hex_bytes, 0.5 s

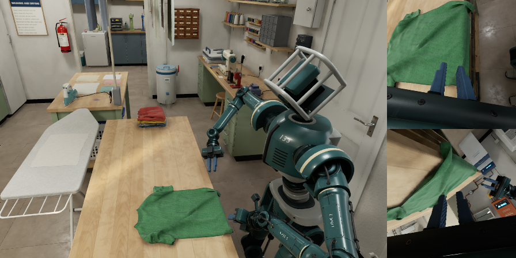R 116 812 1130, -6 53 -85, 89 -36 -28, 19. L 187 833 812, -46 62 64, 83 56 5, 18. Base. Camera 1790, 1 46 89, 100 -2 0

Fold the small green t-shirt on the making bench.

7917D67EB84686D6D2BDA7D678C7FC7F479C6F0BDC800800800
